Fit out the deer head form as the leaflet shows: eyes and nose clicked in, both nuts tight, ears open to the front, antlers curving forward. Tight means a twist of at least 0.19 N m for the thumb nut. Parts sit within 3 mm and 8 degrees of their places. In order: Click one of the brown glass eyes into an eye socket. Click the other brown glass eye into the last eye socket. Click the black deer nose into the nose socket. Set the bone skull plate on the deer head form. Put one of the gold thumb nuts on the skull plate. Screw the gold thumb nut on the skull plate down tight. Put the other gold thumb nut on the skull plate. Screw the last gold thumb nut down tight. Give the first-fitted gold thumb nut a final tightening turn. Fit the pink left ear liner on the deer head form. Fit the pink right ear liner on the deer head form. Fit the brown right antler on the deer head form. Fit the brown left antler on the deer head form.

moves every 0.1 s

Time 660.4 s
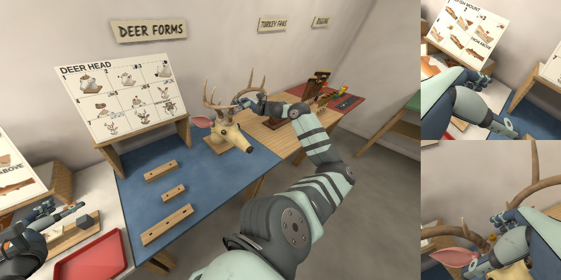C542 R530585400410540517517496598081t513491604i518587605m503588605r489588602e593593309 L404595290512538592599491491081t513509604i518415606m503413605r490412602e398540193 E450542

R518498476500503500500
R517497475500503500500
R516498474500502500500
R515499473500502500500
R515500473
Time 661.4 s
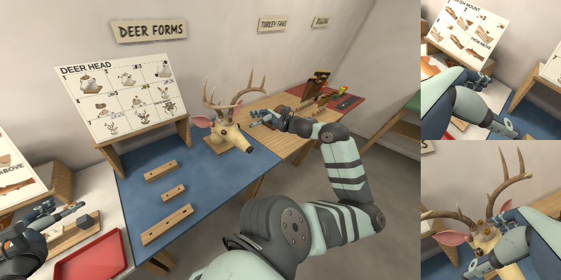C542 R545586374412540524525496597081t513491604i518587605m503588605r489588602e599603286 L403595291512538592599491491081t513509604i518415606m503413605r490412602e398540194 E450542

R508501483
R506500488
R503499493500500500500
hold
hold
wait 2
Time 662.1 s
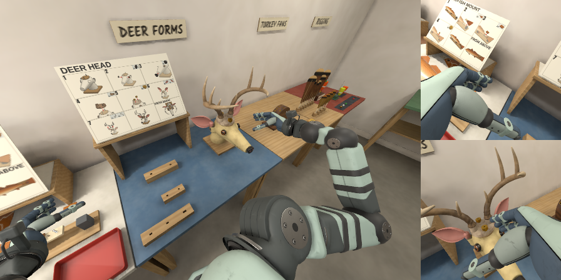C542 R547586371412540525525496597081t513491604i518587605m503588605r489588602e599604281 L403596291512538592599491491081t513509604i518415606m503413605r490412602e398540194 E450542

hold
R500500499
hold
hold
hold
hold
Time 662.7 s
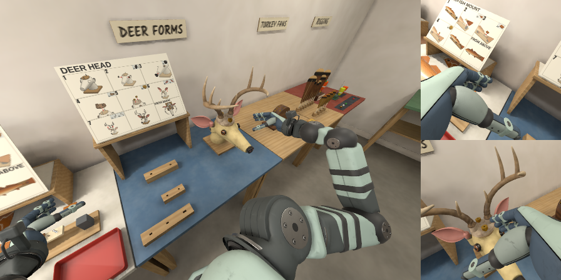C542 R547586371412540525525496597081t513491604i518587605m503588605r489588602e599604281 L403595291512538592599491491081t513509604i518415606m503413605r490412602e398540194 E450542

hold
hold
hold
hold
